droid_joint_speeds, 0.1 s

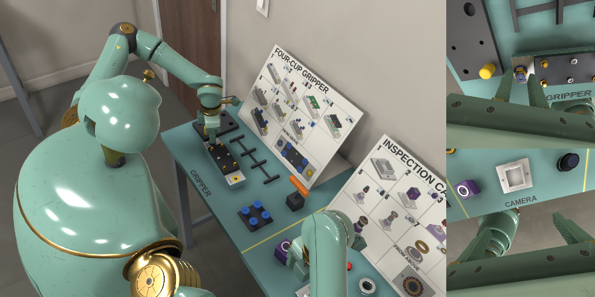R joints 132 78 -105 130 145 -120 93, 375 -333 996, -1 0 -100, 0 -100 0, 110. L joints 127 51 -133 112 -105 75 -170, 473 281 863, 1 1 -100, -39 -92 -1, 27. Torso joints 247. Base. Camera 30 -563 1828, 34 59 -73, 87 -50 0

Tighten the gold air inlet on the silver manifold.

[0.00, 0.02, 0.00, 0.01, 0.00, 0.00, -0.01, 0.00, -0.23, 0.12, 0.34, 0.01, -0.19, 0.26, 2.08, 0.76, 0.001, 0.000, 0.000, 0.00]
